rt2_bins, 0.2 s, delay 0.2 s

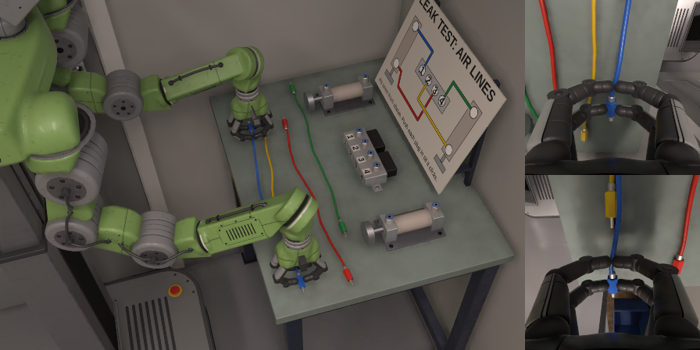R 469 -301 35, 0 0 -100, 100 -1 0, 0, tips 18 -8 130, 18 7 130, -18 13 130, -18 -13 129. L 472 156 35, 0 -1 -100, -100 1 0, 0, tips 19 9 130, 18 -6 130, -18 -14 130, -18 12 128. Base. Camera 286 -1027 1316, 11 63 -77, 97 -25 -6

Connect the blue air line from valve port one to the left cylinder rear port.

0 143 137 139 136 120 121 255 128 128 128 128 128 128 128 128 128 128 128 128 145 131 139 123 117 139 255 128 128 128 128 128 128 128 128 128 128 128 128 128 128 128
